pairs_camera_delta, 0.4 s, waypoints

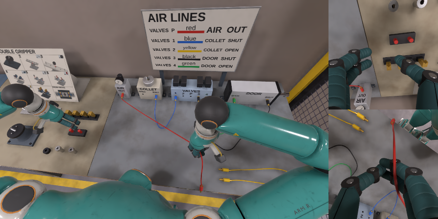R 127 139 536, 10 57 82, -89 43 -19, 0, tips 0 -4 144, 12 2 146, -12 2 146. L -408 62 673, 11 44 89, -96 -20 21, 40, tips 0 29 145, 12 -28 147, -12 -28 146. Base. Camera 732, -8 -53 -85

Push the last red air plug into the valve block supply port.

R: position x=-5 y=-7 z=-8 rotation rx=+0.3 ry=-0.8 rz=-0.3 thumb thumb_x=+0 thumb_y=+10 thumb_z=-5 index index_x=+0 index_y=-8 index_z=-4 middle middle_x=+0 middle_y=-8 middle_z=-4 | L: position x=+0 y=+0 z=-1 rotation rx=-0.1 ry=+0.0 rz=+0.0 grip=-1 thumb thumb_x=+0 thumb_y=+0 thumb_z=+0 index index_x=+0 index_y=-1 index_z=+0 middle middle_x=+0 middle_y=+0 middle_z=+0 | base forward=+0 left=+0 turn_left=+0.0
